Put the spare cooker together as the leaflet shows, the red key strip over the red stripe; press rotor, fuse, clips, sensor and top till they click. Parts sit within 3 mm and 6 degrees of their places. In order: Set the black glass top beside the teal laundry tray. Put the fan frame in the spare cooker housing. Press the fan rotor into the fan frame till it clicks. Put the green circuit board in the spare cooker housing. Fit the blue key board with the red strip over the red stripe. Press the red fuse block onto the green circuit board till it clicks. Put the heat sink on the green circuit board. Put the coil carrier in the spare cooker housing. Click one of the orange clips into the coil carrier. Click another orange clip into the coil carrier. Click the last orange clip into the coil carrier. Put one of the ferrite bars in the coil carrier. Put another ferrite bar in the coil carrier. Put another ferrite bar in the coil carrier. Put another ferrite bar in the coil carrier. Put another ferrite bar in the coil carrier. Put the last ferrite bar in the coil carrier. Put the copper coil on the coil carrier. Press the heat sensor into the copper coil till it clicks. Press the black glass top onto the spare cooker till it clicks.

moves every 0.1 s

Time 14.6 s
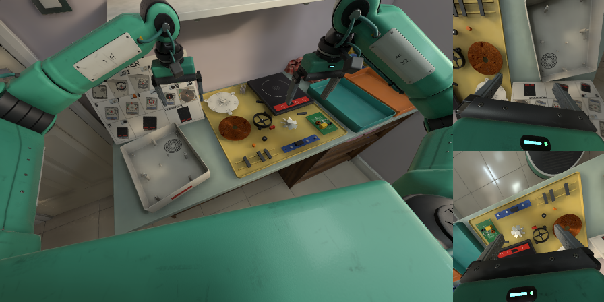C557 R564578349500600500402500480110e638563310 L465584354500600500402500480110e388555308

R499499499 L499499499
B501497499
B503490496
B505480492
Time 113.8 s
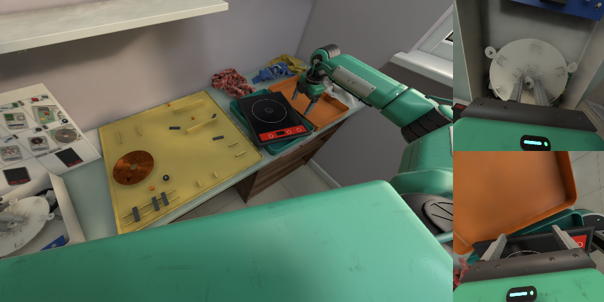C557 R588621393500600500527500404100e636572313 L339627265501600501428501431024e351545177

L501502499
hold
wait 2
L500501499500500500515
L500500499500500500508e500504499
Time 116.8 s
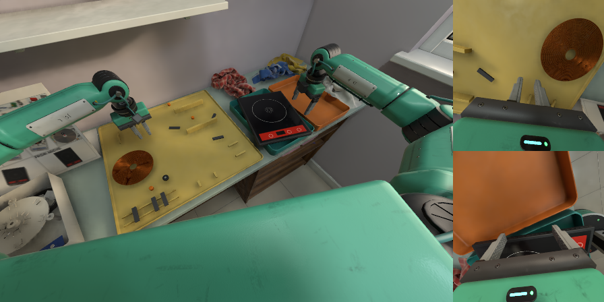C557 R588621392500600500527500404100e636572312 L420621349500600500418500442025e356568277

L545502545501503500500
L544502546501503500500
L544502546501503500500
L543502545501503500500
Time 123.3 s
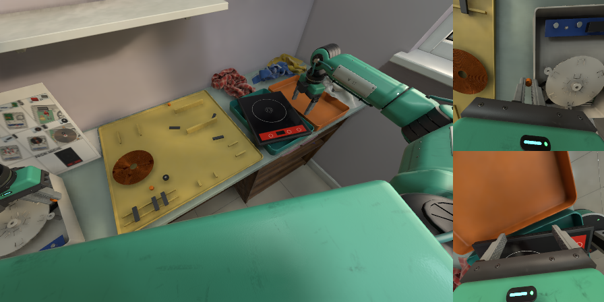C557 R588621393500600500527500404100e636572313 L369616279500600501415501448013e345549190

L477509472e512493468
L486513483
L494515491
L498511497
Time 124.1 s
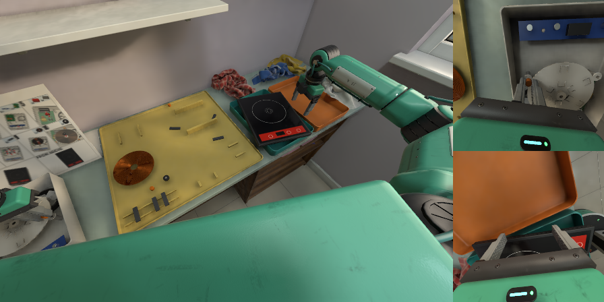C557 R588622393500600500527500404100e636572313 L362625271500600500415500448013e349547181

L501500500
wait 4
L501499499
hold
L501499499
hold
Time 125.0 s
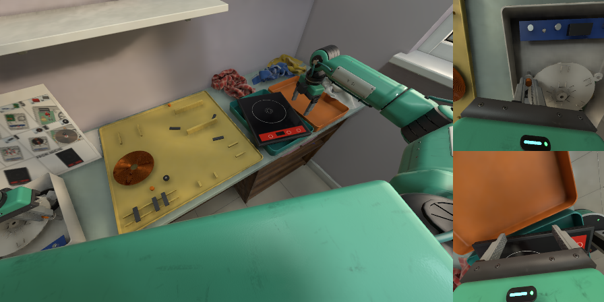C557 R588622393500600500527500404100e636572313 L363625271500600500415500448013e348547181

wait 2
L500501500
L500502500
L500502499
L500502499
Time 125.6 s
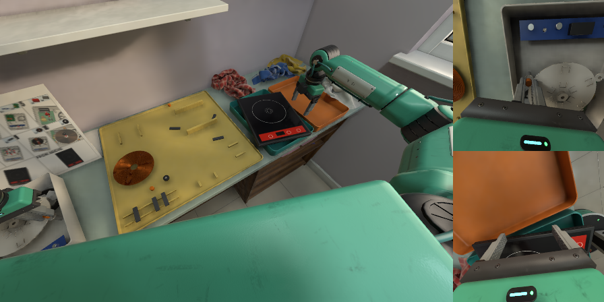C557 R588622393500600500527500404100e636572313 L362625271500600501415500448013e348547182

L500503499
L500503499
L500503499
L500504499
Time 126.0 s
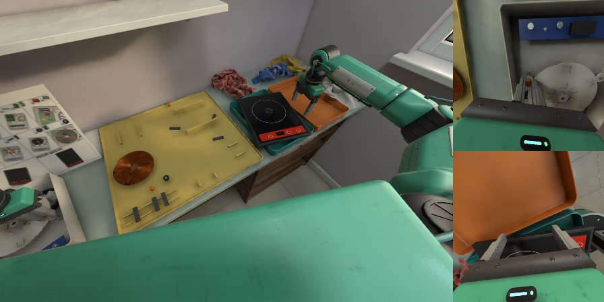C557 R588622393500600500527500404100e636572313 L362627271500600501415500448013e348547182

L501504499
L501503499
L501503498
L501504498
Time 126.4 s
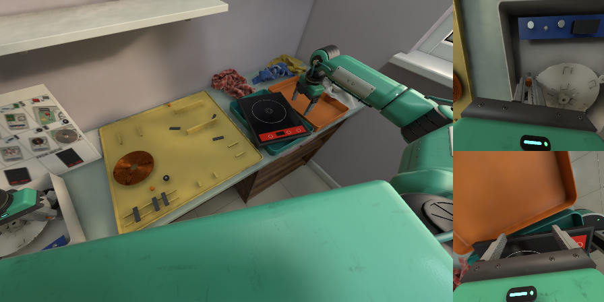C557 R588622393500600500527500404100e636572313 L362628271500600501415500448013e348547182

L501505498
L501506498
hold
L500500499
hold
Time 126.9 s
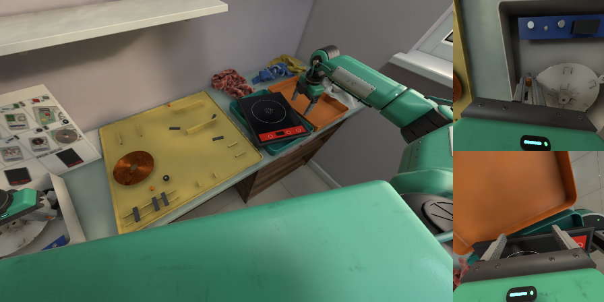C557 R588622393500600500527500404100e635572313 L362628271500600501415500448013e348547182

hold
hold
hold
hold
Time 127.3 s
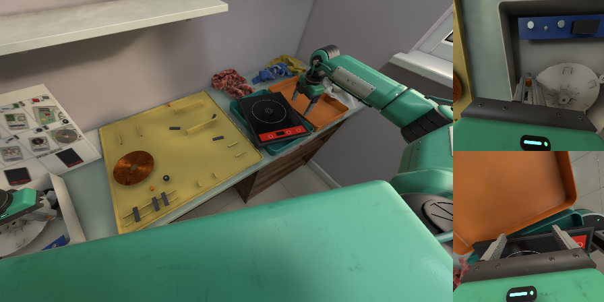C557 R588622393500600500527500404100e636572313 L362628271500600501415500448013e348547182

L501500498500500500514
L501500498500500500508
hold
hold
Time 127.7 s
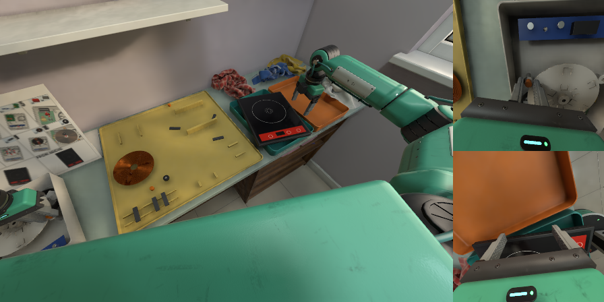C557 R588622393500600500527500404100e636572313 L362628271500600500415500448021e348547182

L501495499
L500488499
L502482502
L507479508
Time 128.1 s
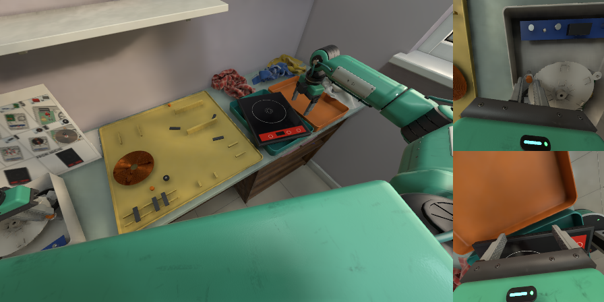C557 R588622393500600500527500404100e636572313 L363623272500600501415500448021e348547181

L515482518500500500503
L525489531
L534496541
L538501544
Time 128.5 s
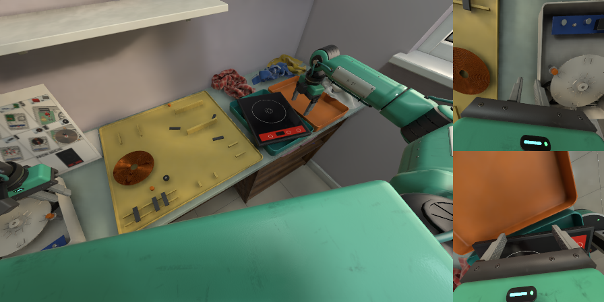C557 R588622393500600500527500404100e636572313 L375619286500600500415500448024e343552196

L543503541
L549504536
L555505526e498516563
L560504514
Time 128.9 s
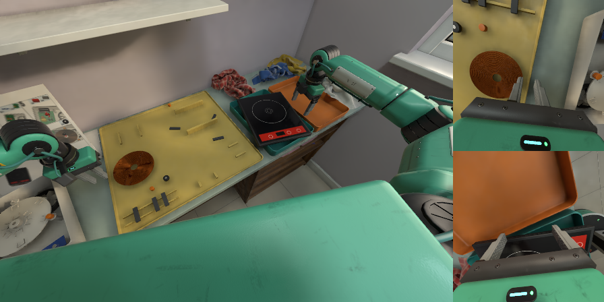C557 R588622393500600500527500404100e636572312 L397621300500600500415500448024e339560224

L562503503
L561505493
L557506489
L550508489e513514545
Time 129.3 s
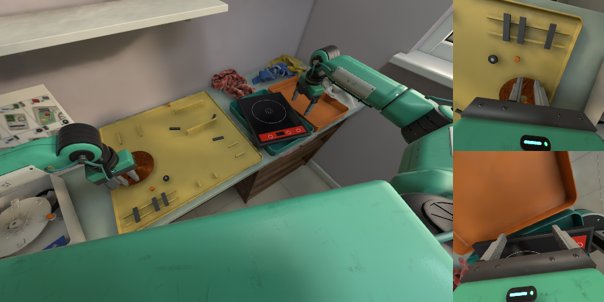C557 R588622393500600500527500404100e636572312 L422624298500600501415500448024e343567246

L539512491
L526517493
L514518495
L505516497
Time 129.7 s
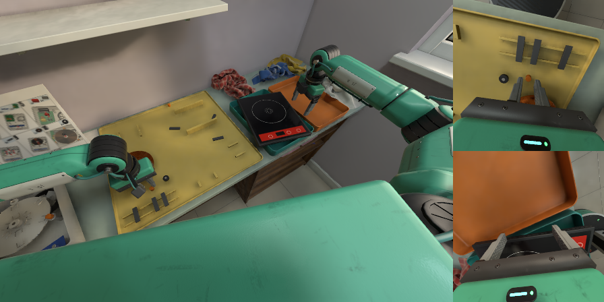C557 R588622392500600500527500404100e636572312 L432631296500600500415500448024e347573258

L501510499
L500504499
hold
hold
L498502500500501500500
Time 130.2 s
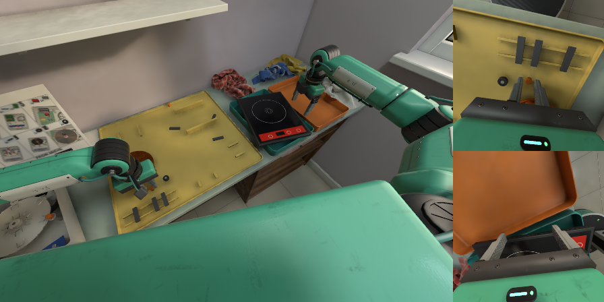C557 R588622393500600500527500404100e636572312 L432633296500600500415500448024e348574258

L497506501
L497509502
L498510501
L499507500
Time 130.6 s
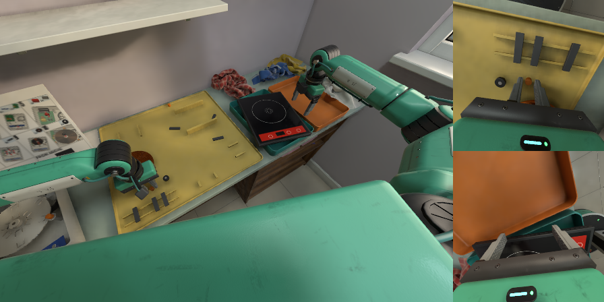C557 R588622393500600500527500404100e636572312 L431636297500600500414500448024e348575257

L499504500
hold
L500500499
L500500499500500500475
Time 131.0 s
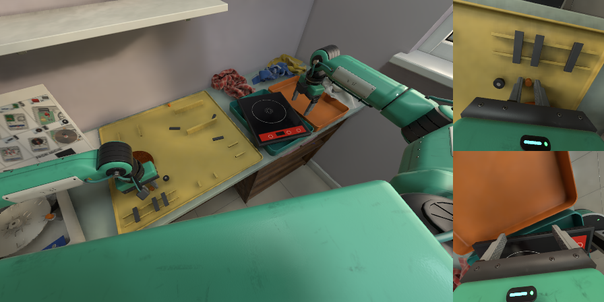C557 R588622393500600500527500404100e636572312 L431638297500600500414500448024e348576257

hold
hold
hold
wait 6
L499492499
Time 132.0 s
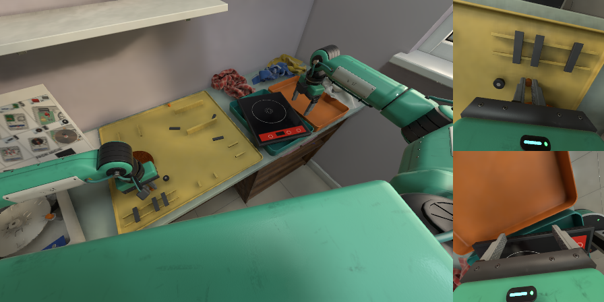C557 R588622393500600500527500404100e636572312 L431638297500600500414500449014e348576257

L499484499
L499475499
L497471498
L486474498
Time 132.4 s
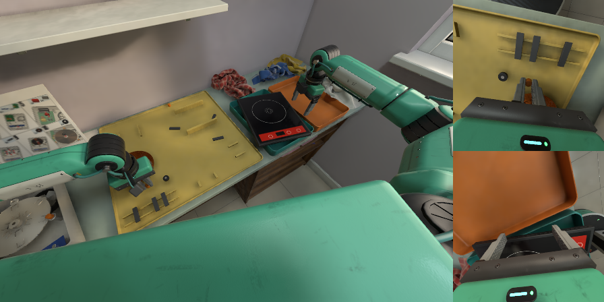C557 R588622393500600500527500404100e636572312 L431628297500600500414500448014e347572256

L472480499500499500500
L456485500500497500500
L444490499500496500500
L438494498500495500500
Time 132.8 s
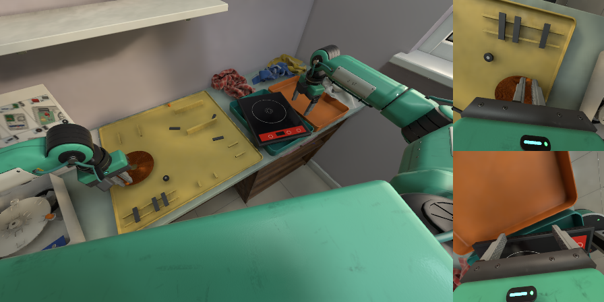C557 R588622392500600500527500404100e636572312 L413621297500600500416500445014e341564238

L438496497500495500500
L438496496500495501500
L438496494500495501500
L438495493500495501500
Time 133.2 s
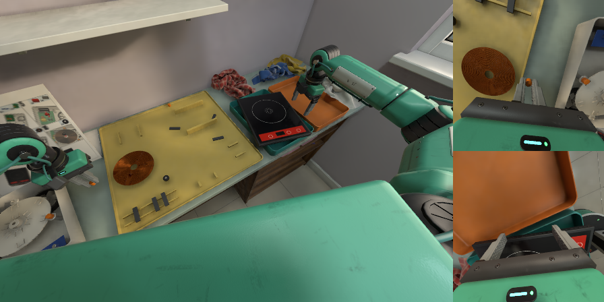C557 R588622393500600500527500404100e636572312 L386620295500600500421500439014e340557214

L439495492500495500500
L439496491500495500500
L439496489500495501500
L440495488500495501500
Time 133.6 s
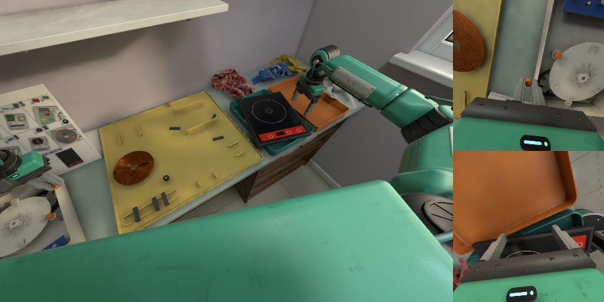C557 R588622393500600500527500404100e636572313 L359618292501600500425500434014e342552200

L440495486500495501500e504497482
L442496485500496501500e503499485
L447498485500496501500e503499489
L455504486
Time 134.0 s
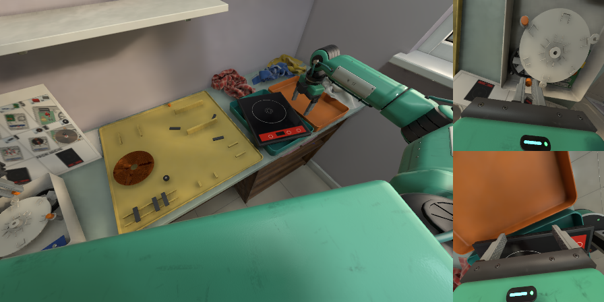C557 R588622393500600500527500404100e636572313 L337617286501600500429500429014e344551193

L465510489
L479513493500499501500
L491514497
L498510499
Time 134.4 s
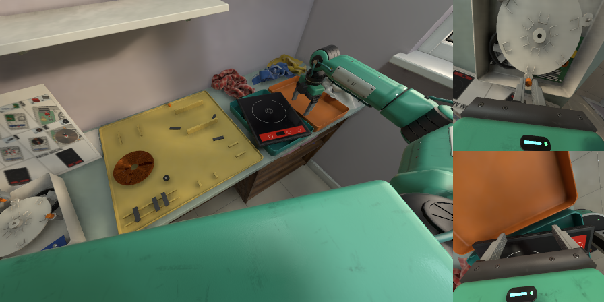C557 R588622393500600500527500404100e636572313 L323622282500600500431500428014e344551193

L501506499
L501503499
L501501499
L501500500
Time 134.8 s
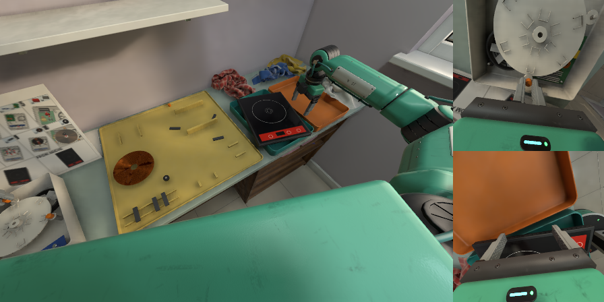C557 R588622393500600500527500404100e636572313 L323625282500600500431500428014e344551193

hold
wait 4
L501498499
hold
hold
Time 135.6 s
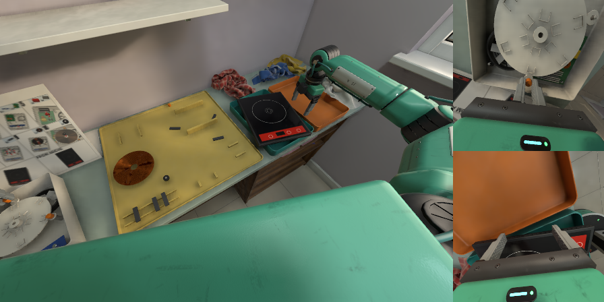C557 R588622393500600500527500404100e636572313 L324625282500600500431500428014e344551193

L501499499
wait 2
L501501499
L500502499
L500502499
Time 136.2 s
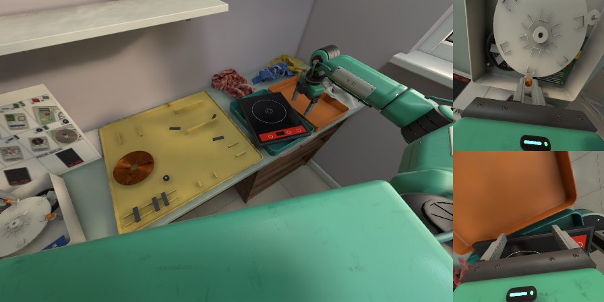C557 R588622393500600500527500404100e636572313 L324625282500600500431500428014e344551193

L500502499
L501503499
L501503499
L501503499
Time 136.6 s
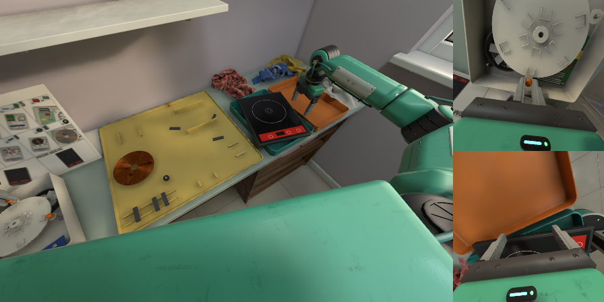C557 R588622393500600500527500404100e636572313 L323626282499600500431500428014e344551193

L501504499
L501505498500500499500
L502504498
L502503498
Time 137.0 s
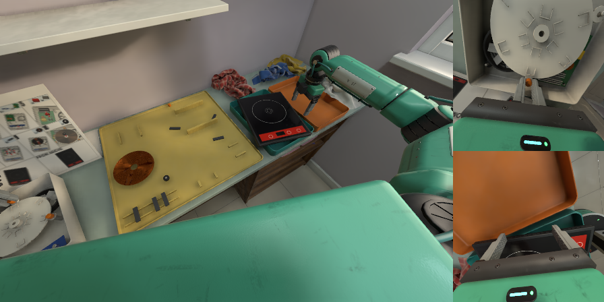C557 R588622393500600500527500404100e636572313 L323628282500600501431500427014e344551193

L502504498
L502505498
hold
L502506498
hold
L500500499500500500500
L501500499
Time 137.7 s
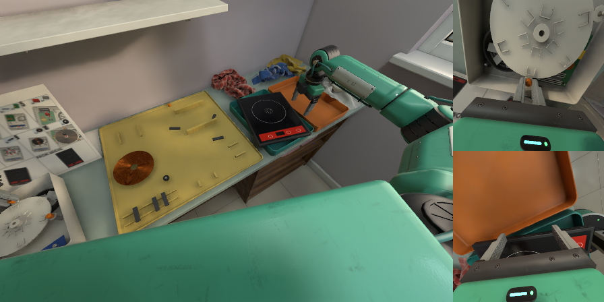C557 R588622393500600500527500404100e636572313 L323628283499600501431500427014e343551194

hold
hold
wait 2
L502500498500500499514
L502500498499500499507
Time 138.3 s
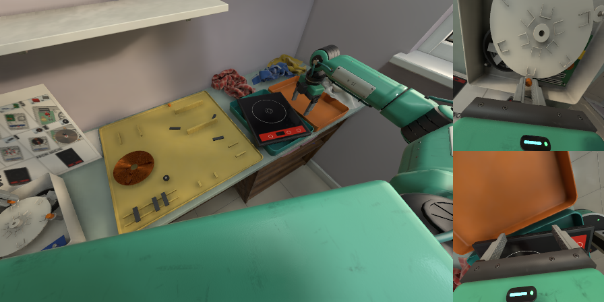C557 R588622393500600500527500404100e636572313 L323628282500600501431500427017e344551194

hold
hold
L501498499
L501493499
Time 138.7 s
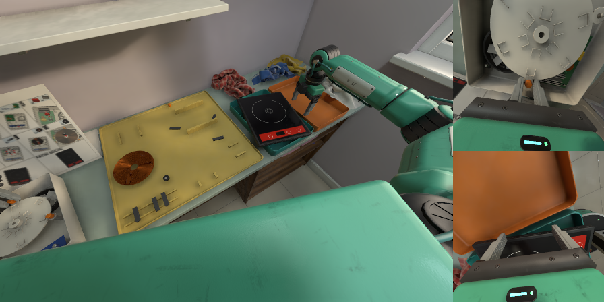C557 R588622393500600500527500404100e636572313 L324628282500600500431500427021e344551194

L501486499
L505481503501500501500
L510479508501500501504
L521483519501501501500
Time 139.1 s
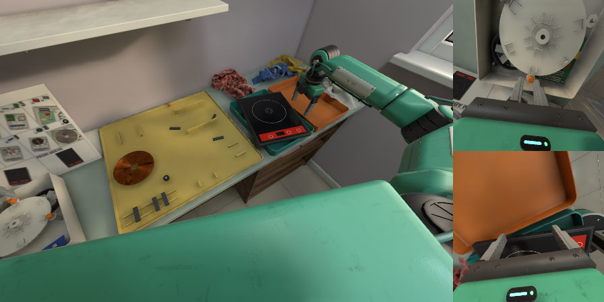C557 R588622393500600500527500404100e636572313 L326621284499600501431500427025e344550193

L533490530501502501500
L542495538501503501500
L545498541502503502500
L546500542502503502500
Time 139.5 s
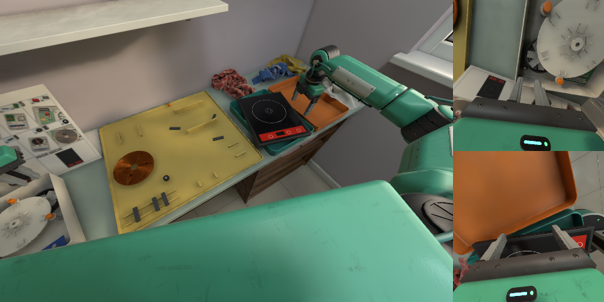C557 R588622393500600500527500404100e636572313 L342618299497600503429500430025e341554205

L545502543502503501500
L544502544502503501500
L544501545502503501500e500512553
L543501546502503501500
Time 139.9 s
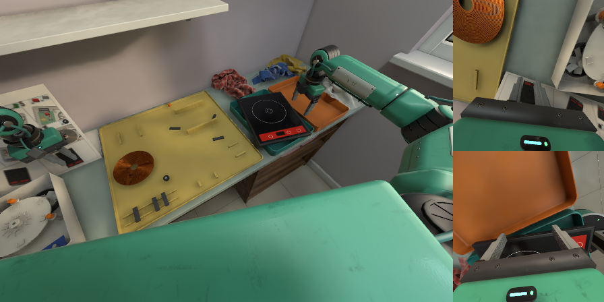C557 R588622393500600500527500404100e636572312 L361620319495600505426500433025e340560226

L542501547502504502500
L541502546502504501500
L539501547502503501500
L539501548502503501500
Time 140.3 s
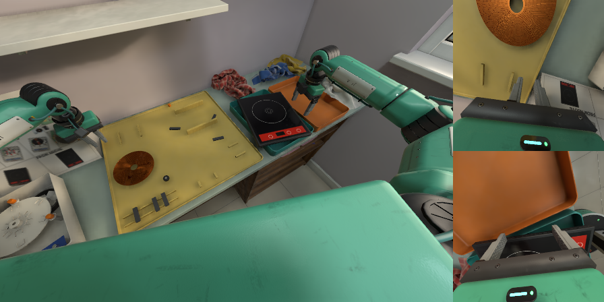C557 R588622392500600500527500404100e636572312 L379621340494600508422500437025e344566250

L538502549502503502500e522507555
L537502550503503502500e526504555
L535501550503503501500
L535501551502503501500
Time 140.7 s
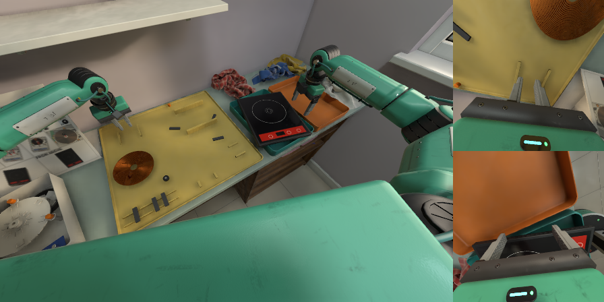C557 R588622392500600500527500404100e636572312 L395621362492599511419500441025e355568274

L533501552502503501500
L532501553503504501500
L531501554503504501500
L529502553503503502500
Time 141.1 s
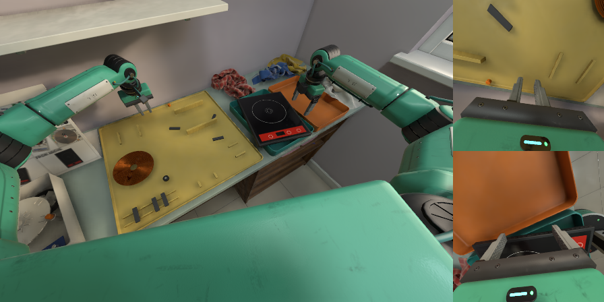C557 R588622392500600500527500404100e636572312 L409622386491599513416500445025e372569295

L528503553503503502500
L524504548503503501500
L520506541
L514511530
